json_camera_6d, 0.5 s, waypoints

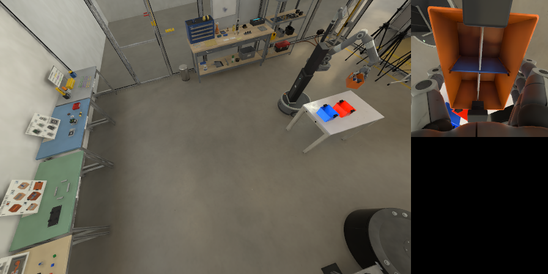R 2311 -898 2089, 10 49 86, 92 29 -27, 138, tips 0 -81 176, 30 80 178, 0 80 178, -30 80 178. Base. Camera 2584, -9 -50 -86
{"arm": {"position": [2.311, -0.898, 2.089], "rotation": [0.388, -0.818, 0.425, 0.917, 0.294, -0.270], "gripper": 0.138, "thumb": [0.000, -0.081, 0.176], "index": [0.030, 0.080, 0.178], "middle": [0.000, 0.080, 0.178], "ring": [-0.030, 0.080, 0.178]}, "base": [0.000, 0.000, 0.000]}

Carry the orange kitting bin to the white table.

{"arm": {"position": [2.312, -0.900, 2.088], "rotation": [0.388, -0.817, 0.426, 0.917, 0.294, -0.271], "gripper": 0.123, "thumb": [0.000, -0.051, 0.181], "index": [0.030, 0.063, 0.181], "middle": [0.000, 0.057, 0.182], "ring": [-0.030, 0.063, 0.181]}, "base": [0.071, -0.002, -0.063]}
